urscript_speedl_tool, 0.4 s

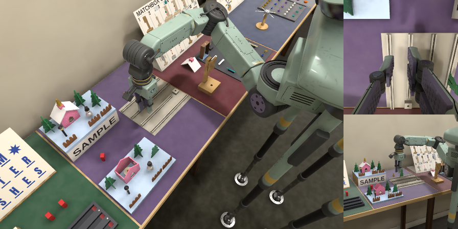R -93 689 523, 0 100 0, -78 0 62, 20. Base. Camera 827, 0 82 58, 100 0 0

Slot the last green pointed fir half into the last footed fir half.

speedl(in_tool([-0.143, 0.185, 0.002, 0.00, 0.00, 0.00]), a=5)
rq_move(213)
set_base([0.000, 0.000, 0.000])
